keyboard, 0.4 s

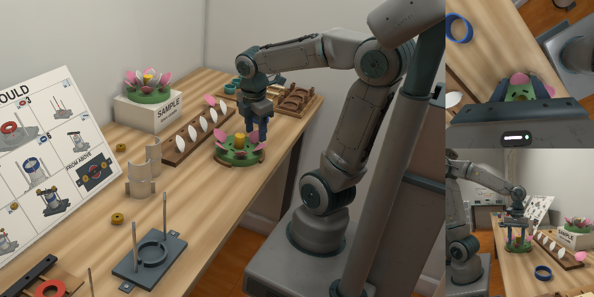R 135 593 1061, 15 98 11, 55 0 -83, 51. Camera 649, 3 52 85, 100 -6 0

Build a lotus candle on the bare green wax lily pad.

> a2 r38 w4 q5
